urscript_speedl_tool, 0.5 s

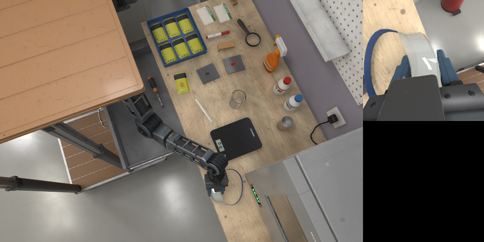R 151 1312 26, 6 88 -46, -99 -1 -15, 49. Camera 1527, 0 96 26, 100 0 0

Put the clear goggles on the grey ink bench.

speedl(in_tool([0.010, -0.035, 0.052, 0.00, 0.00, 0.00]), a=5)
rq_move(144)
